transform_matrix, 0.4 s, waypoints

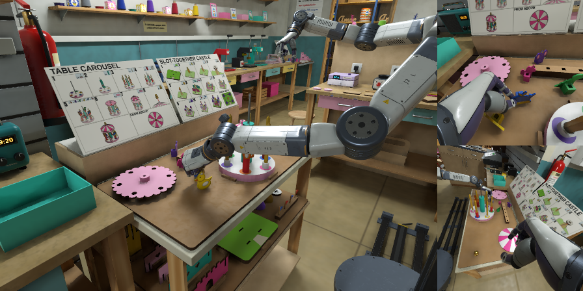R 652 -161 363, -33 20 -92, 51 86 1, 21, tips 15 22 124, 15 72 125, 6 43 74, -10 41 66, -21 39 59. L 642 482 51, 25 -44 -86, -87 -49 -1, 0, tips 15 -40 125, 16 -56 126, 6 -43 74, -10 -40 66, -21 -39 59. Base. Camera 103 1052 471, 57 -72 -39, -78 -62 0
right matrix: -0.799 0.506 -0.326 0.652 0.463 0.863 0.204 -0.161 0.384 0.013 -0.923 0.363; gripper: 0.021; thumb: 0.015 0.022 0.124; index: 0.015 0.072 0.125; middle: 0.006 0.043 0.074; ring: -0.010 0.041 0.066; little: -0.021 0.039 0.059
left matrix: 0.417 -0.874 0.250 0.642 -0.758 -0.486 -0.436 0.482 0.502 -0.008 -0.865 0.051; gripper: 0.000; thumb: 0.015 -0.040 0.125; index: 0.016 -0.056 0.126; middle: 0.006 -0.043 0.074; ring: -0.010 -0.040 0.066; little: -0.021 -0.039 0.059
base: 0.000 0.000 0.000

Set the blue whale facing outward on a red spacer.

right matrix: -0.799 0.506 -0.325 0.652 0.463 0.863 0.204 -0.161 0.384 0.013 -0.923 0.363; thumb: 0.015 0.021 0.124; middle: 0.006 0.044 0.074; little: -0.022 0.039 0.059
left matrix: 0.416 -0.874 0.250 0.602 -0.758 -0.486 -0.436 0.469 0.502 -0.008 -0.865 0.133; thumb: 0.017 -0.055 0.119; index: 0.019 -0.042 0.120; middle: 0.006 -0.043 0.069; ring: -0.010 -0.040 0.061; little: -0.020 -0.040 0.056
